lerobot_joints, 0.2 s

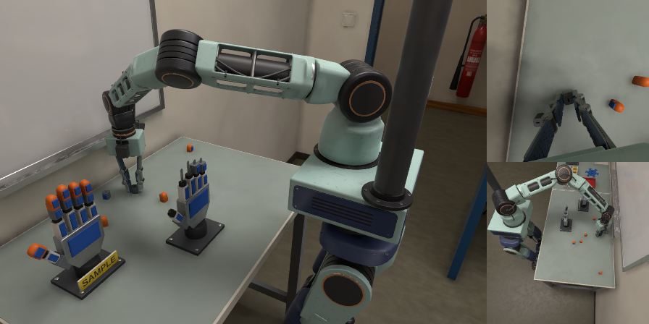R joints -35 77 -50 71 58 57 40, 640 76 25, 2 -5 -100, -88 -48 0, 22. Torso joints 434. Base. Camera -124 759 644, 42 -77 -48, -87 -49 1
{"j1.pos": -34.9, "j2.pos": 76.9, "j3.pos": -50.4, "j4.pos": 70.6, "j5.pos": 58.4, "j6.pos": 57.0, "j7.pos": 39.5, "grip.pos": 16, "t1.pos": 434.2, "forward.pos": 0.0, "left.pos": 0.0, "turn_left.pos": 0.0}

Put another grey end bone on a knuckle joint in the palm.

{"j1.pos": -34.9, "j2.pos": 76.9, "j3.pos": -50.4, "j4.pos": 70.6, "j5.pos": 58.4, "j6.pos": 57.0, "j7.pos": 39.5, "grip.pos": 0, "t1.pos": 434.2, "forward.pos": -0.1, "left.pos": 0.1, "turn_left.pos": 0.0}
